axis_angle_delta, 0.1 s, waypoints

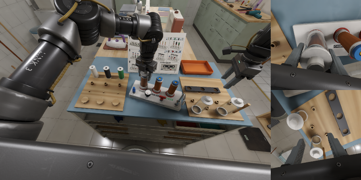R 470 -400 1111, 0 0 -100, 97 -26 0, 55. L 557 -16 1023, 0 0 -100, -52 -85 0, 57. Camera 124 6 1460, 59 5 -80, 9 -100 0

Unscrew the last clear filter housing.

right position: 0.0 0.0 0.0; rotation: -0.91 0.18 -0.37 0.4
left position: -0.1 0.1 -0.1; rotation: 0.01 0.01 1.00 1.0; gripper: 4.7
